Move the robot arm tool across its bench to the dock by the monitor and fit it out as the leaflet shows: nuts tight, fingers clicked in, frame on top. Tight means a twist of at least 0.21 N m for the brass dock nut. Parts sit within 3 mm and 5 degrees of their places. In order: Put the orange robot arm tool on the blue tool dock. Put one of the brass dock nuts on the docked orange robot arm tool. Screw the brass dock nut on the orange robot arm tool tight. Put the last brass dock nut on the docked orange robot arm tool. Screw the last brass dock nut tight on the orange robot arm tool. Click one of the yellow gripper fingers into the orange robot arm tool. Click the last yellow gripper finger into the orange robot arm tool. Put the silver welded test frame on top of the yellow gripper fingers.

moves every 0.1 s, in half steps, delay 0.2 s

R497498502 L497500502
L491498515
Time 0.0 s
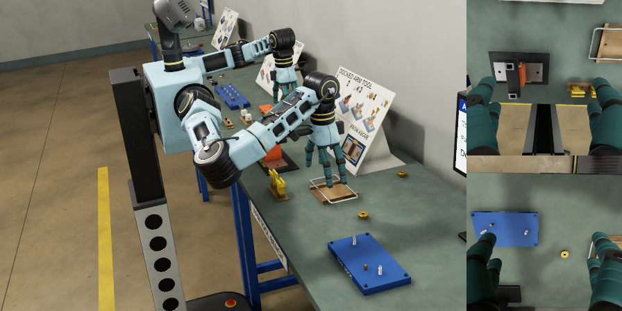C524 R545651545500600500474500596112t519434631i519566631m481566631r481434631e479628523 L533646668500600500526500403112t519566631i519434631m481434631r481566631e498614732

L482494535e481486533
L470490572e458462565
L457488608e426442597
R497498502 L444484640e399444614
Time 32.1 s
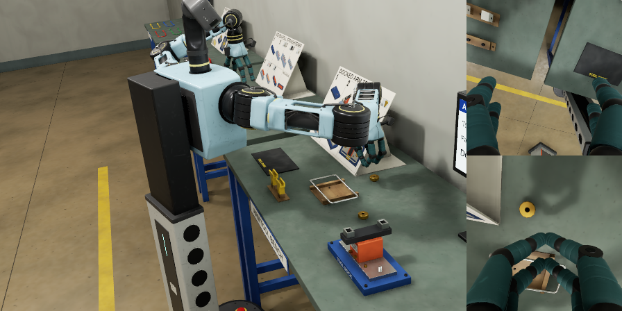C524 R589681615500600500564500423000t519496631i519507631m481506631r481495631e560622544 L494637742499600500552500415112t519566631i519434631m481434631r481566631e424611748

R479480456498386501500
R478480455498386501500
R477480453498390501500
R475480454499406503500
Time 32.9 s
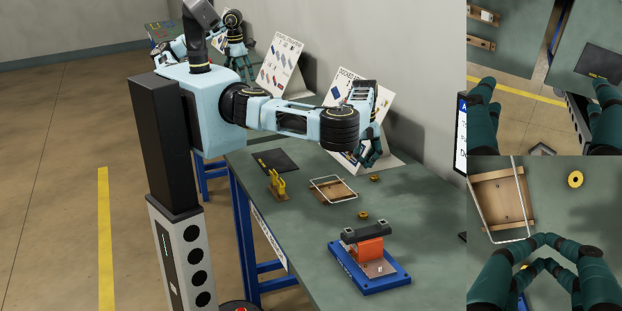C524 R582675601500600500598500520000t519496631i519507631m481506631r481495631e550619532 L494637742499600500552500415112t519566631i519434631m481434631r481566631e424611748

R498498497
hold
hold
hold
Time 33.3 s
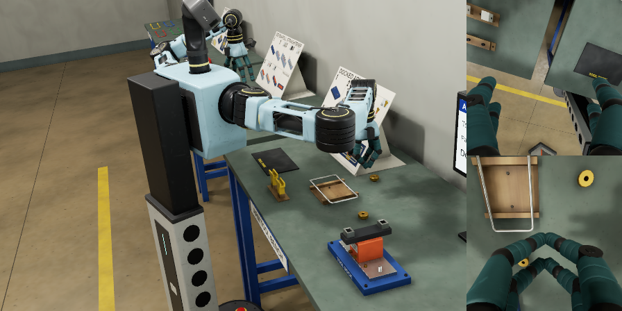C524 R582674600500600500597500524000t519496631i519507631m481506631r481495631e549619531 L495637742499600500552500415112t519566631i519434631m481434631r481566631e424611748

B495496500
B487489500
B477480500
B468473499
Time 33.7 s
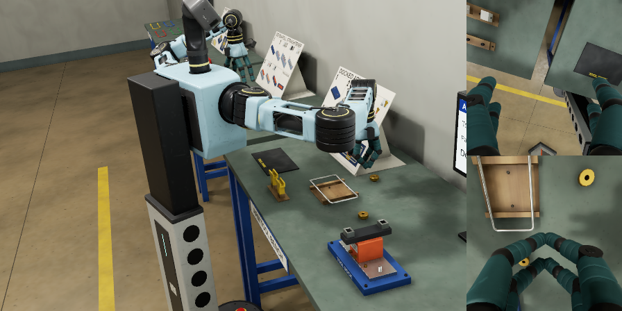C524 R581674597500600499597500523000t519496631i519507631m481506631r481495631e548619528 L493637739499600499553500415112t519566631i519434631m481434631r481566631e423611745

B460466499
B454461499
R499500498 B450458500
B449457500
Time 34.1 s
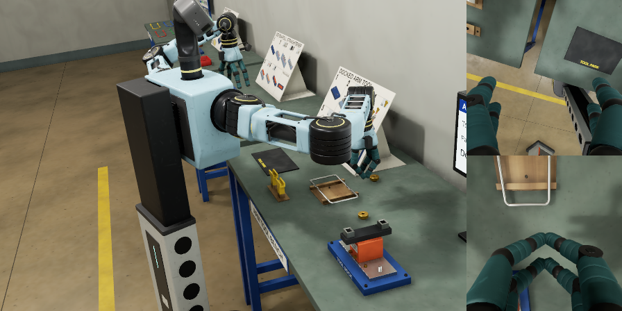C524 R574674577500600500597500523000t519496631i519507631m481506631r481495631e541618508 L487637719500600500552500415112t519566631i519434631m481434631r481566631e417611726

B449457500
B451459499
B455463499
B462468499
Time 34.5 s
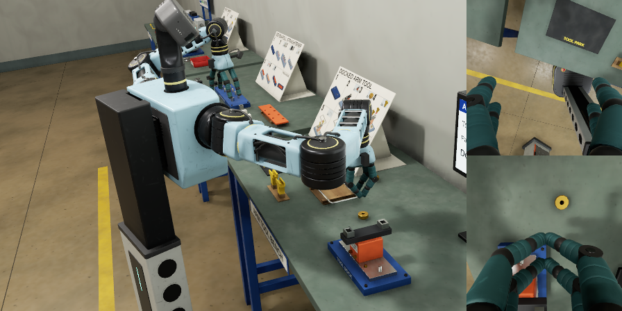C524 R565674551500600500597500523000t519496631i519507631m481506631r481495631e533619483 L479637693499600500552500415112t519566631i519434631m481434631r481566631e408611700

B470474500
B478481500
B488490500
hold
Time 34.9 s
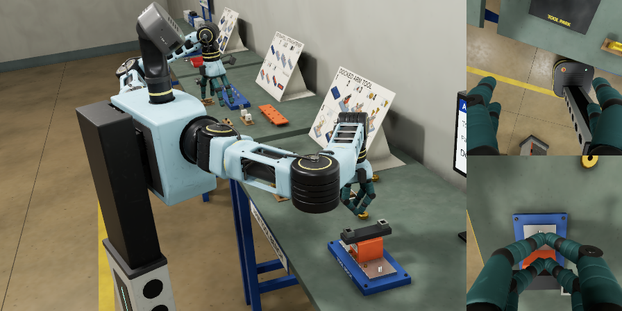C524 R560674533500600500597500523000t519496631i519507631m481506631r481495631e528619466 L473636675500600500552501415112t519566631i519434631m481434631r481566631e403611683

hold
hold
hold
hold
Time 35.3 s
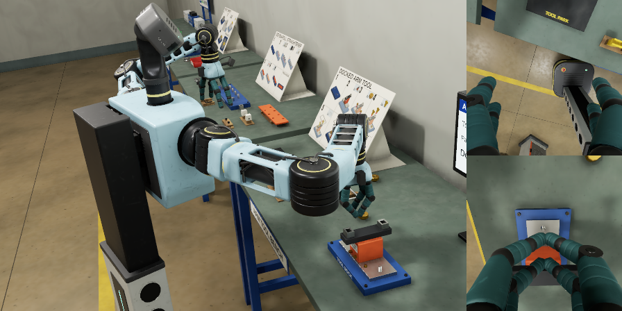C524 R560674534500600500597500523000t519496631i519507631m481506631r481495631e527619465 L473637676499600500552500415112t519566631i519434631m481434631r481566631e403611682

hold
hold
hold
R498518501
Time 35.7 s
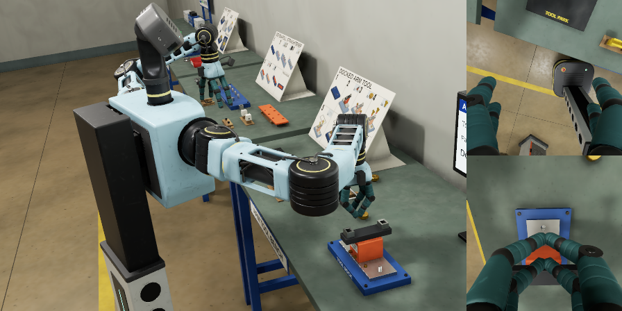C524 R559674533500600500597500523000t519496631i519507631m481506631r481495631e527619465 L473636675500600500552500415112t519566631i519434631m481434631r481566631e403611682

R496538498
R493562497
R494574499500498500500
R496570500
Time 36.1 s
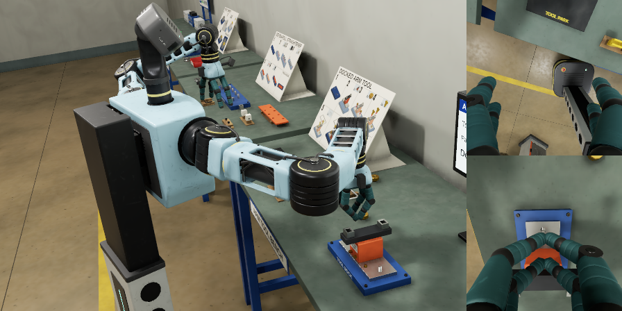C524 R559681533500600500597500523000t519496631i519507631m481506631r481495631e527619465 L473637675499600500552500415112t519566631i519434631m481434631r481566631e403611682

R498556501
R498534501
hold
hold
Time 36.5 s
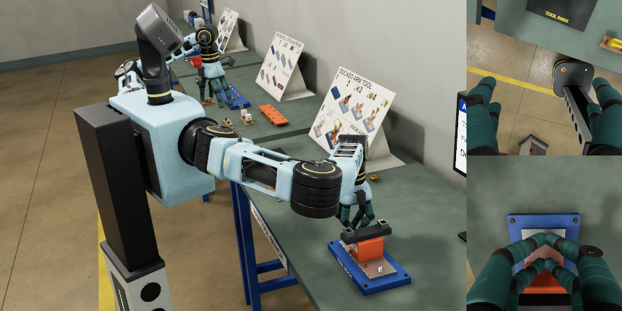C524 R559689533499600499597501524000t519496631i519507631m481506631r481495631e528621466 L473637675499600500552500415112t519566631i519434631m481434631r481566631e403611682

hold
hold
R500482504502510499500t500507496i500487493m500487493r500513493
R500464514502524499500t500495499i500500498m500501498r500499498
R503454538499550498500t500483500i500515500m500516500r500483500
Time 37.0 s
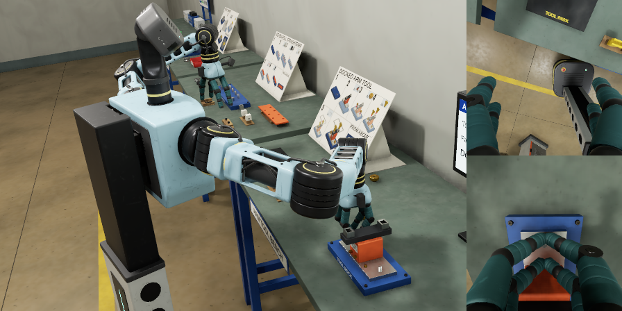C524 R559690533500600500597500524000t519496631i519507631m481506631r481495631e528621466 L473637675499600500552500415112t519566631i519434631m481434631r481566631e403611682

R505456563500574500500t500481500i500521500m500522500r500478500
R508468580500594500500t500481501i500519501
R511482588500604500500
R513494587500608500500m500505500e549514580
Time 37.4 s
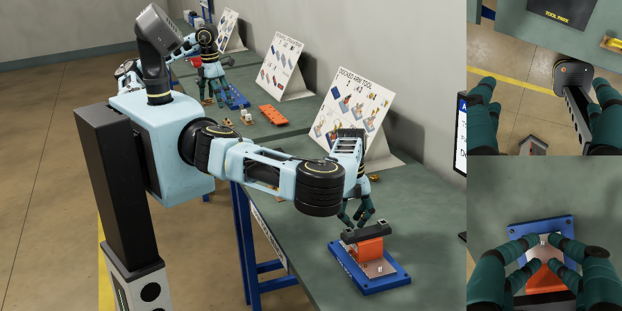C524 R560683542500600500599500489029t519478631i519523631m481523631r481478631e533622471 L473637675499600500552500415112t519566631i519434631m481434631r481566631e403611682

R511502583499610498500e543514579
R510504579499610498500e537514576
R509506577501612497500e531512571
R510506575501612497500
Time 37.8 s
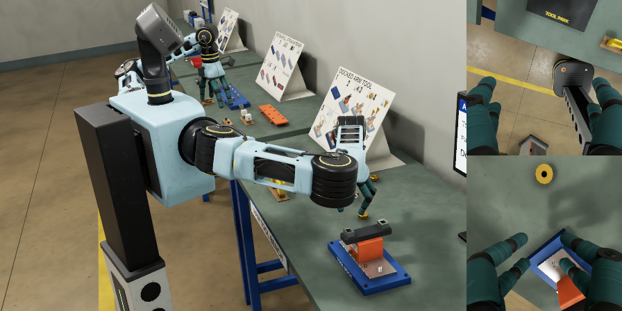C524 R563683556499600499575500434039t519472631i519527631m481528631r481473631e541625483 L473637675499600500552500415112t519566631i519434631m481434631r481566631e403611682

R510506575501612497500
R511508573502610499500
R512508575502610499500
R512510578502610499500
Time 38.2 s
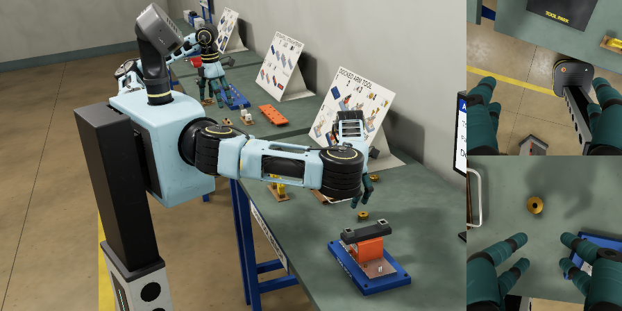C524 R565684569499600499523499403039t519472631i519527631m481528631r481473631e545627495 L473637676499600500552500415112t519566631i519434631m481434631r481566631e403611682

R511510583501610497500
R510510586501612497500
R512510590501610497500
R511510592502608499500
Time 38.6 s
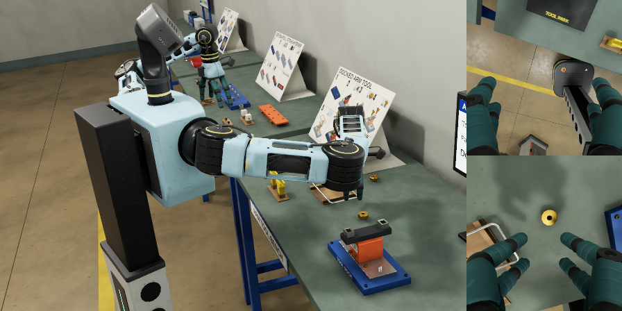C524 R568685580499600499470499405039t519472631i519527631m481528631r481473631e547629508 L473637675499600500552500415112t519566631i519434631m481434631r481566631e403611682

R511508592502602499500
R509508585502580499500
R506506569502554499500
R503504546502528499500
